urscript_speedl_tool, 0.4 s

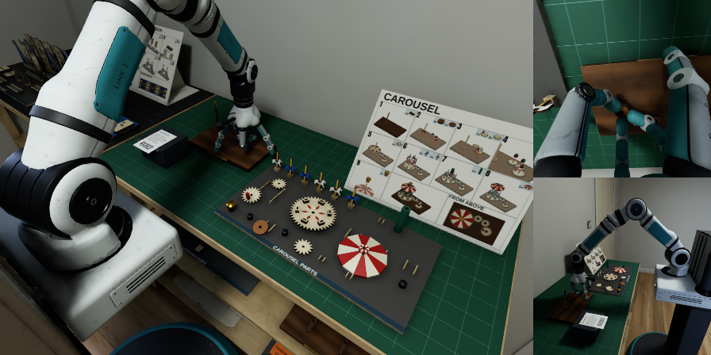R -64 594 864, 0 100 0, 7 0 100, 16, tips 0 -16 132, 89 -29 145, 9 12 133, -10 13 133, -89 -29 145. Base. Camera 644, 1 65 76, 100 -1 0

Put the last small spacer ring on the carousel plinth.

speedl(in_tool([-0.004, -0.003, 0.000, 0.00, 0.00, 0.00]), a=5)
rq_move(253)
set_thumb([0.000, 0.000, 0.000])
set_index([0.000, 0.000, 0.000])
set_middle([0.000, 0.000, 0.000])
set_ring([0.000, 0.000, 0.000])
set_little([0.000, 0.000, 0.000])
set_base([0.000, 0.000, 0.000])
